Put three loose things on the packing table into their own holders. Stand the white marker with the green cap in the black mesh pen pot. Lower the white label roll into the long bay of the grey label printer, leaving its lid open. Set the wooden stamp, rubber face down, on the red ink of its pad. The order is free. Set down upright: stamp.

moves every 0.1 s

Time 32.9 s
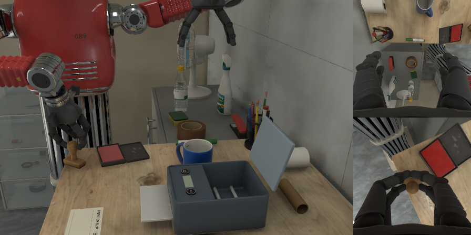C522 R427603467509594533597500474000t518491643i518504641m482521646r482479646e340546461 L521537495500600500401500488126t518574647i518426647m482426647r482574647e547504569

hold
hold
hold
hold
hold
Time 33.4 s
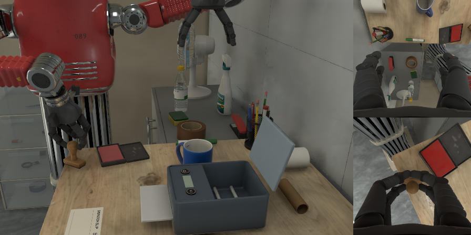C522 R427603467509594533597500474000t518491643i518504641m482521646r482479646e340546461 L521537495500600500401500488126t518574647i518426647m482426647r482574647e547504569

hold
hold
hold
hold
hold
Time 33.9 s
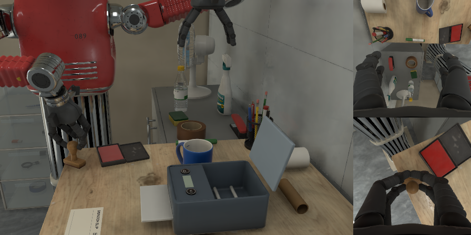C522 R427603467509594533597500474000t518491643i518504641m482521646r482479646e340546461 L521537495500600500401500488126t518574647i518426647m482426647r482574647e547504569

hold
hold
hold
R500497501
R500496501
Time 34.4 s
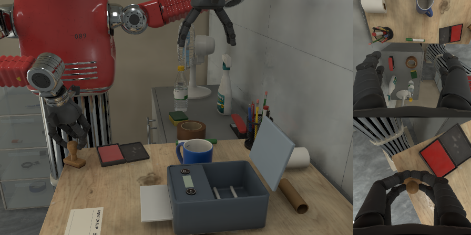C522 R427603467509594533597500474000t518491643i518504641m482521646r482479646e340546461 L521537495500600500401500488126t518574647i518426647m482426647r482574647e547504569

hold
hold
R500496501
R501484501501501500500t500500501i500501500m500483494r500517494
R503470501501503500500t500502499i500498499m500480492r500520492
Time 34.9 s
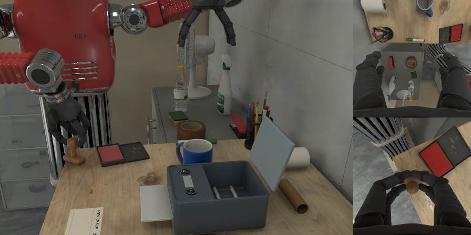C522 R427599468509594534596500473000t518490643i518504641m482521646r482479646e340544461 L521537495500600500401500488126t518574647i518426647m482426647r482574647e547504569

R510464505500509500500i500497499m500479492r500521492
R517467509500515500500e508480497
R524473512500519500500t500502499e512484498
R528479512500520500500
R531486513500521500500
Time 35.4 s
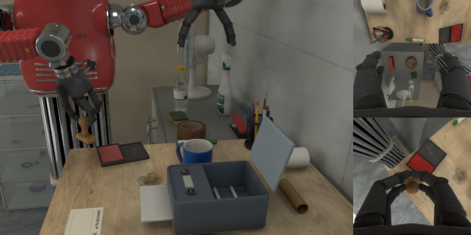C522 R438585472518594529584500446000t518491643i518504641m482521646r482479646e345537460 L521537495500600500401500488126t518574647i518426647m482426647r482574647e547504569

R531492513500521500500
R529498513500520500500
R525504512500520500500
R517509509500518499500
R511513506500515499500
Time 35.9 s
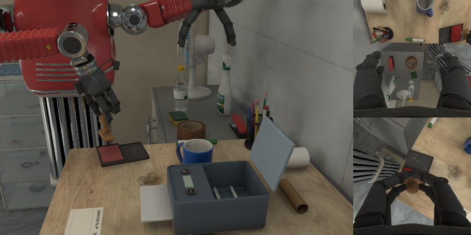C522 R451587477527594521561500421000t518491643i518504641m482521646r482479646e353536461 L522537495500600500401500488126t518574647i518426647m482426647r482574647e547504569

R505517503500509499500e501507501
R501519502e501508501
R499512501
R499504500500500500500
hold
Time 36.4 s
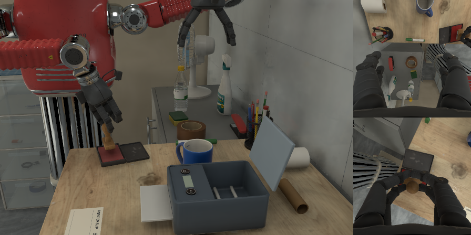C522 R452594478528594520557500418000t518491643i518504641m482521646r482479646e353540461 L521537495500600500401500488126t518574647i518426647m482426647r482574647e547504569

hold
hold
hold
hold
hold
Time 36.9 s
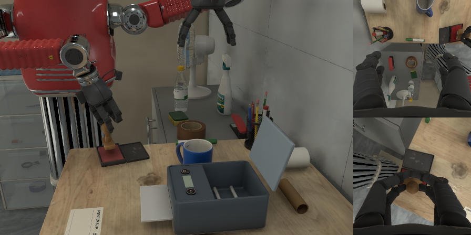C522 R452594478528594520557500418000t518491643i518504641m482521646r482479646e353540461 L521537495500600500401500488126t518574647i518426647m482426647r482574647e547504569

hold
hold
hold
hold
hold
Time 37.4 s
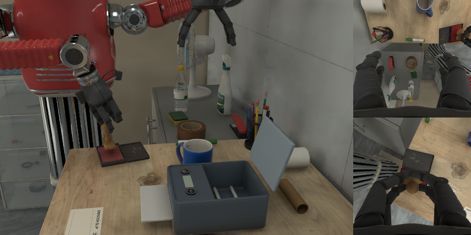C522 R452594478528594520557500418000t518491643i518504641m482521646r482479646e353540461 L521537495500600500401500488126t518574647i518426647m482426647r482574647e547504569

hold
hold
hold
hold
hold
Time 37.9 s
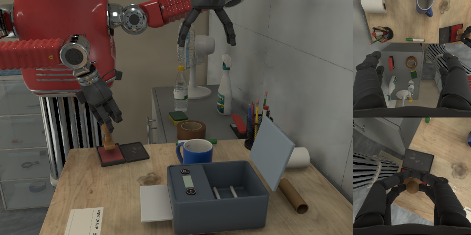C522 R452594478528594520557500418000t518491643i518504641m482521646r482479646e353540461 L521537495500600500401500488126t518574647i518426647m482426647r482574647e547504569

hold
hold
hold
hold
hold
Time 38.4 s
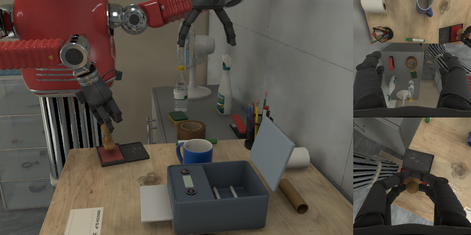C522 R452594478528594520557500418000t518491643i518504641m482521646r482479646e353540461 L521537495500600500401500488126t518574647i518426647m482426647r482574647e547504569

hold
hold
hold
hold
hold
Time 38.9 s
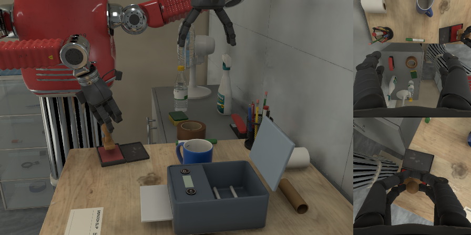C522 R452594478528594520557500418000t518491643i518504641m482521646r482479646e353540461 L521537495500600500401500488126t518574647i518426647m482426647r482574647e547504569

hold
hold
hold
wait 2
R500499501
R501504501
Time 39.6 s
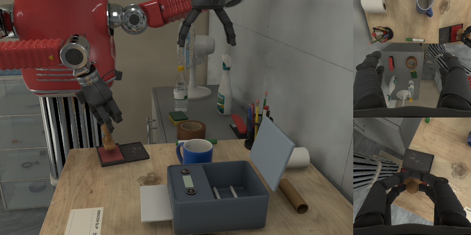C522 R452594478528594520557500418000t518491643i518504641m482521646r482479646e353540461 L521537495500600500401500488126t518574647i518426647m482426647r482574647e547504569

R503509501
R502511501
R501509501
R500504501
hold
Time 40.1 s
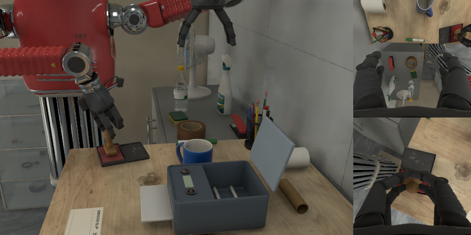C522 R453599478528594520557500418000t518491643i518504641m482521646r482479646e354542461 L521537495500600500401500488126t518574647i518426647m482426647r482574647e547504569

Rt500497501i500504501m500486495r500514495
Rt500487503i500516504m500499499r500501499
Rt500481504i500525505m500508500r500492500
Rt500483503i500522504m500509500r500491500
Ri500513502m500509500r500491500
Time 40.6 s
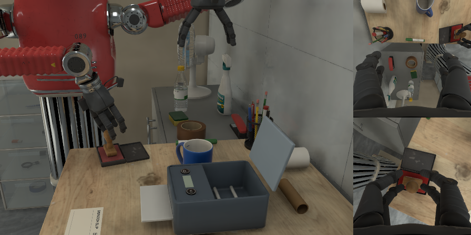C522 R453599478528594520557500418039t518472647i518527646m482528646r482472646e354542461 L521537495500600500401500488126t518574647i518426647m482426647r482574647e547504569

Rm500504500r500496500
Rm500501500
Rm500499500
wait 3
L503499500499498500500
L508501500499495500500
L514504499499492501500e502509503
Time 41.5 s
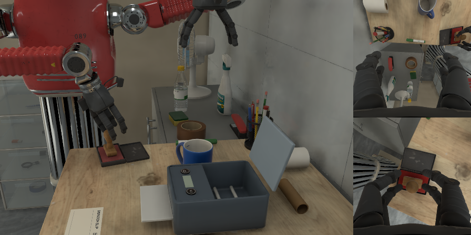C522 R453599478528594520557500418044t518470647i518530647m482530646r482469646e354542461 L524538495500600499401500483126t518574647i518426647m482426647r482574647e548506569

L518507498498489501500e503514503
L522510496498486501500e504518503
L525513495498484501500e504521500
L526516494498483501500e504524498
L525519493498482500500e504527496
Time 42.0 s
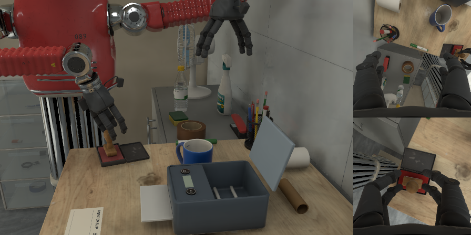C522 R453599478528594520557500418044t518470647i518530647m482530646r482469646e354543461 L536545492498600495409496458126t518574647i518426647m482426647r482574647e550516570

L524521491499482500500e504528493
L522523488500482500500e503529490
L519523486500483500500e502526487
Re501499500 L515523485501485499500e501523484
L511520484501487499500e500520482
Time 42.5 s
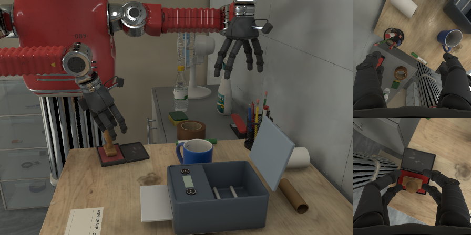C522 R453599478528594520557500418044t518470647i518530647m482530646r482469646e354542461 L546557485499600496426496433126t518574647i518426647m482426647r482574647e551529564

L509517482501488498500e499519479
L506515483501489498500e499513483
L504512487501491497500
L502508490500493498500
L501504493500496499500
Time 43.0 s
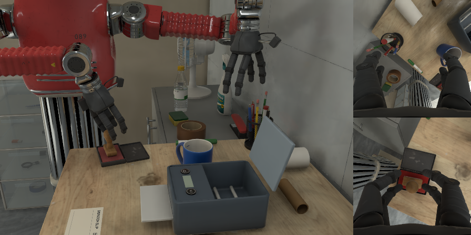C522 R453599478528594520557500418044t518470647i518530647m482530646r482469646e354542461 L548564478502600497438499422126t518574647i518426647m482426647r482574647e550537555

L501501496500498499500
hold
hold
hold
hold
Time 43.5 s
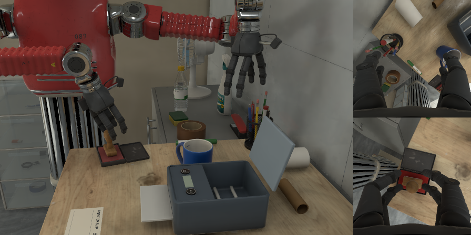C522 R453599478528594520557500418044t518470647i518530647m482530646r482469646e354542461 L549565477503600497438500421126t518574647i518426647m482426647r482574647e550538554

hold
L499497501
hold
hold
L500498501
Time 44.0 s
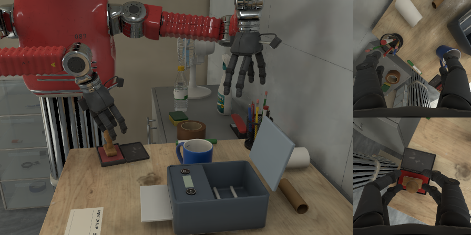C522 R453599478528594520557500418044t518470647i518530647m482530646r482469646e354542461 L548565477503600497438500421126t518574647i518426647m482426647r482574647e550538554

hold
hold
R499490500 L505499497500497500500t500496500i500504500m500504500r500496500e500498497
R498477499 L514501490500493500500t500493500i500507500m500508500r500493500e499499490
R495465498 L523503482500488499500t500490500i500510500m500510500r500490500e498500484
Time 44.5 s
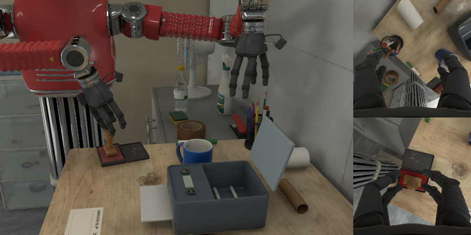C522 R452593477529594520557500418044t518470647i518530647m482530646r482469646e354540461 L552565474503600498444500417120t518568647i518432647m482432647r482568647e550538552

R491460497 L528506477499485499500t500490500i500510500m500510500r500490500e497500478
R480460497 L530508476499483499500t500491500i500510500m500510500r500490500e496499477
R467462498 L530510478499482498500t500494500i500511500m500510500r500489500
R457466499 L527513481499482498500t500495500i500511500m500511500r500489500
R453469499 L524517484499482498500t500494500i500511500m500511500r500489500
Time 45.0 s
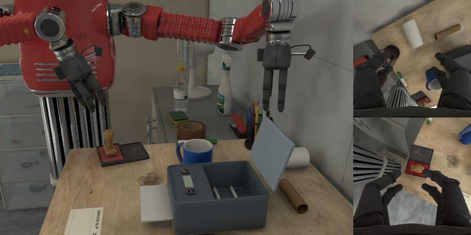C522 R437575476529594520557500418044t518470647i518530647m482530646r482469646e341531460 L567571463505600498472500404091t518556647i518448647m482448647r482552647e547539540

R454471499 L522521487500481498500t500493500i500511500m500511500r500489500
R459475499e462488504 L520524490500481498500t500493500i500504500m500504500r500496500
R466479500e469488505 L517528493500482498500t500492500i500505500m500505500r500496500
R475484500 L514532497499482498500t500492500r500497500
R485488500 L510534500499485498500t500499500i500509499m500509499r500491499
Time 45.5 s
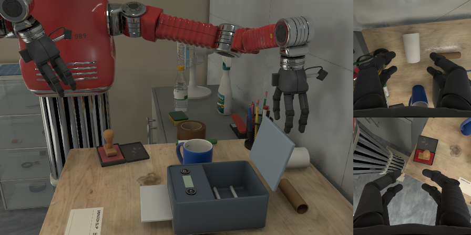C522 R419565475529594520557500418044t518470647i518530647m482530646r482469646e323525462 L576587458508600501504500400070t518544647i518457647m482457647r482543647e545543534

R493495501 L507536503500489499500t500486499i500528495m500528495r500472495
L503529502500494499500t500501500i500499500m500499500r500501500
L501524502t500499500i500492501m500492501r500508501
L500514501t500498500i500491502m500491502r500508502
L500505501t500498500i500496500m500496500r500504500
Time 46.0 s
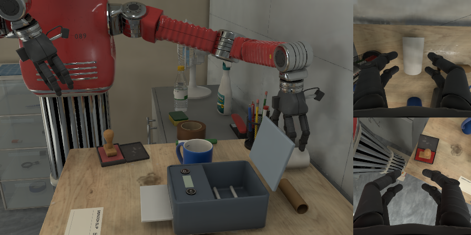C522 R419564475528594520557500418044t518470647i518530647m482530646r482469646e322525462 L577599459509600502512501401061t518539647i518462647m482462647r482538647e544548535

Lt500501500i500497500m500497500r500503500
hold
hold
L500503501499499500500
L500510500
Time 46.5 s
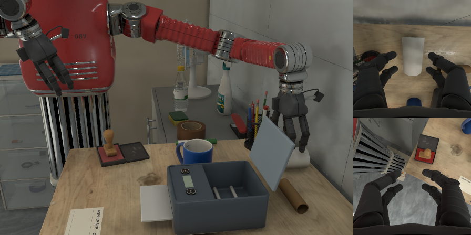C522 R419564475528594520557500418044t518470647i518530647m482530646r482469646e322525462 L577601459509600501512500401066t518541647i518459647m482459647r482541647e544548535

L500515500
L500515500
L499514500t500496500i500504500m500504500r500496500
L499512501t500496499i500506499m500506499r500494499
L500508501t500488498i500518497m500518497r500482497
